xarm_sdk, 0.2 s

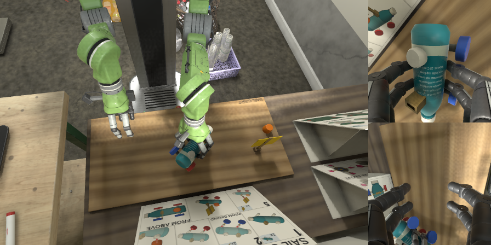R 528 -130 162, 34 0 -94, -94 4 -34, 60, tips 18 -38 147, 18 38 146, -18 38 146, -18 -38 147. L 625 87 114, 27 3 -96, -70 -68 -21, 46, tips 19 31 146, 18 -31 146, -18 -31 146, -18 31 146. Base. Camera 798 -10 740, -39 12 -91, 18 98 5
right.set_servo_cartesian([528.0, -130.3, 162.2, -160.1, 0.8, -92.0])
right.set_gripper_position(404)
right.move_thumb(18.0, -38.1, 146.8)
right.move_index(18.4, 37.8, 146.5)
right.move_middle(-18.4, 38.3, 146.3)
right.move_ring(-18.4, -38.0, 146.8)
left.set_servo_cartesian([625.0, 86.7, 114.2, -167.5, -9.3, -47.6])
left.set_gripper_position(309)
left.move_thumb(18.7, 30.7, 145.9)
left.move_index(18.4, -31.2, 146.1)
left.move_middle(-18.4, -31.3, 146.0)
left.move_ring(-18.4, 30.6, 145.9)
base.move(0.0, 0.0, 0.0)

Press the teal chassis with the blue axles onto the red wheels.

right.set_servo_cartesian([528.1, -130.1, 162.1, -160.1, 0.8, -92.0])
right.set_gripper_position(405)
right.move_thumb(18.0, -38.1, 146.4)
right.move_index(18.4, 37.5, 146.5)
right.move_middle(-18.4, 38.0, 146.7)
right.move_ring(-18.4, -37.7, 147.1)
left.set_servo_cartesian([637.1, 77.4, 105.8, -159.3, -6.7, -52.6])
left.set_gripper_position(209)
left.move_thumb(18.6, 9.3, 139.0)
left.move_index(18.4, 0.5, 135.1)
left.move_middle(-18.4, -0.2, 135.0)
left.move_ring(-18.4, -1.4, 133.9)
base.move(0.1, 0.0, 0.0)
